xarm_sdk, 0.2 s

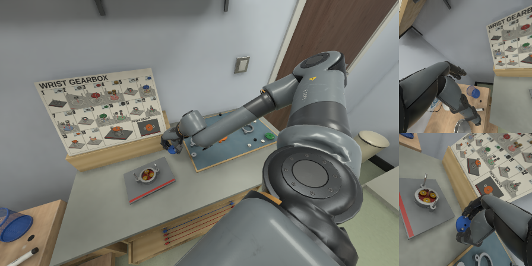R 498 -200 105, 2 -1 -100, 92 38 2, 41, tips 17 17 123, 26 74 125, 6 76 125, -13 42 57. L 480 218 432, 0 0 -100, -92 -40 0, 96, tips 17 13 122, 29 -106 123, 6 -107 125, -18 -107 121. Base. Head -38 45. Camera 114 -51 601, 55 -44 -71, -62 -78 0
right.set_servo_cartesian([497.8, -199.8, 104.8, 179.1, 0.8, 112.3])
right.set_gripper_position(367)
right.move_thumb(16.8, 17.2, 123.4)
right.move_index(26.0, 74.3, 124.6)
right.move_middle(5.6, 76.1, 124.5)
right.move_ring(-13.5, 42.1, 56.6)
left.set_servo_cartesian([479.7, 217.7, 432.1, 179.9, 0.1, -66.7])
left.set_gripper_position(850)
left.move_thumb(16.9, 12.6, 122.0)
left.move_index(29.1, -106.0, 123.5)
left.move_middle(5.6, -106.9, 124.6)
left.move_ring(-18.0, -107.0, 121.0)
base.move(0.0, 0.0, 0.0)
head.move(-38.4, 45.0)

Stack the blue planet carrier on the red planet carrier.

right.set_servo_cartesian([503.1, -151.8, 116.9, 178.6, 1.2, 113.4])
right.set_gripper_position(237)
right.move_thumb(19.1, 42.6, 117.2)
right.move_index(25.1, 62.1, 122.3)
right.move_middle(5.6, 61.5, 120.7)
right.move_ring(-13.3, 41.8, 56.7)
left.set_servo_cartesian([479.8, 217.9, 431.9, 179.8, 0.1, -66.8])
